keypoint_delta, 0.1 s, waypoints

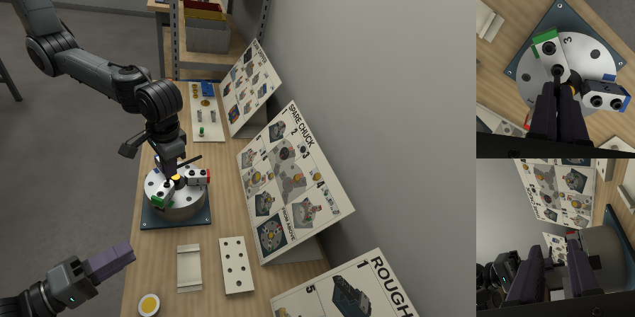R -153 524 214, 77 0 64, 0 100 0, 28. L -104 483 415, 4 100 3, -64 0 77, 7. Base. Camera 663, 11 70 70, 99 -15 0

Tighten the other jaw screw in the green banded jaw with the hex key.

R499500501501500500501500500 L496508497505501495496500506 B500500500
